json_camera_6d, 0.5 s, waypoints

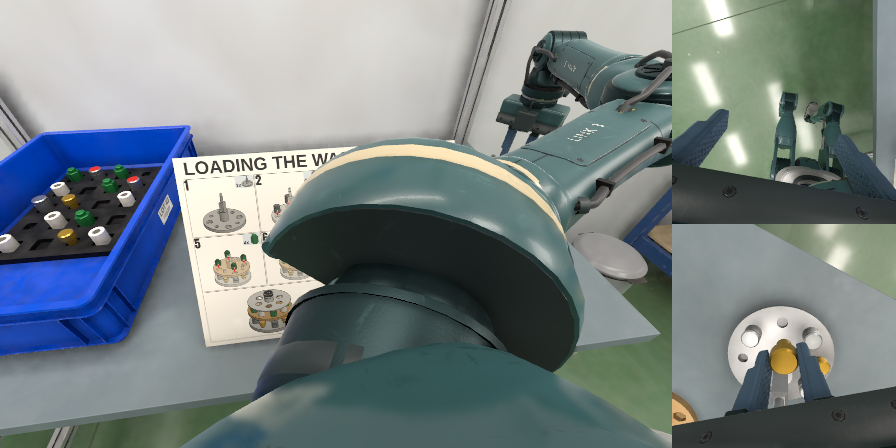R 393 -148 659, 1 74 68, 71 47 -52, 27. L -376 180 -98, 0 74 67, 31 -64 71, 110. Base. Head -72 42. Camera 476, 0 -74 -67
{"right": {"position": [0.393, -0.148, 0.659], "rotation": [0.701, -0.487, 0.521, 0.713, 0.470, -0.520], "gripper": 0.027}, "left": {"position": [-0.376, 0.180, -0.098], "rotation": [-0.951, -0.205, 0.230, 0.308, -0.638, 0.706], "gripper": 0.110}, "base": [0.000, 0.000, 0.000], "head": [-1.257, 0.733]}

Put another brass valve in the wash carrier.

{"right": {"position": [0.403, -0.089, 0.708], "rotation": [0.719, -0.479, 0.503, 0.695, 0.478, -0.538], "gripper": 0.000}, "left": {"position": [-0.376, 0.181, -0.097], "rotation": [-0.951, -0.205, 0.230, 0.308, -0.637, 0.707], "gripper": 0.110}, "base": [0.000, 0.000, 0.000], "head": [-1.255, 0.733]}
